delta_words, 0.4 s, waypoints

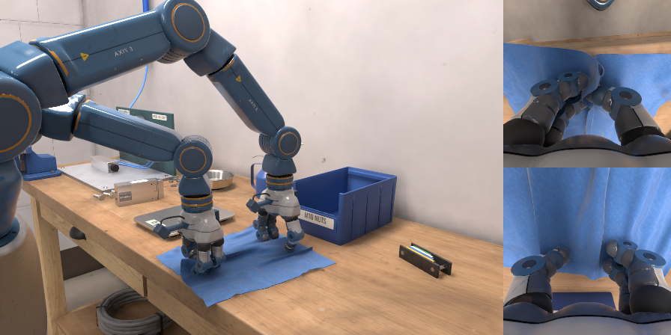R 61 362 869, 1 100 -1, -61 1 79, 44, tips 0 -34 116, 15 33 117, -15 33 117. L -100 367 749, 3 100 1, -66 1 75, 0, tips 0 8 110, 16 -7 112, -15 -8 113. Camera 385, 0 23 97, 100 0 0

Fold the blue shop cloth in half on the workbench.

R right 0 tipaway 0 open 2t500499501i500500501m500500501 L down 1 tipaway 0t500496497i499503498m500505497
